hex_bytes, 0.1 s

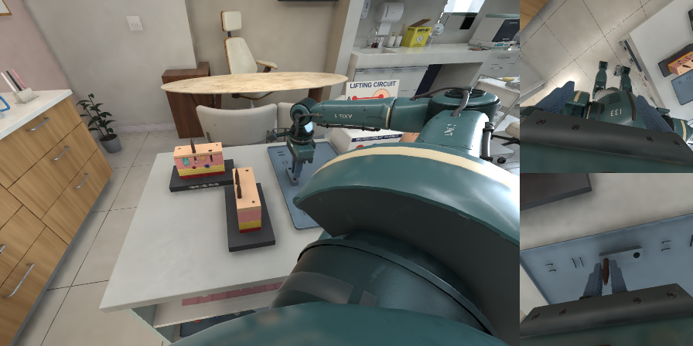R 120 434 524, 0 100 0, -19 0 98, 15. L -260 -16 -48, 0 100 0, 62 0 79, 110. Base. Head -52 40. Camera 1371, 0 64 77, 100 0 0

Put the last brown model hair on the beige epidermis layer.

800800800800800800FF9800800800800800800000800800800800800
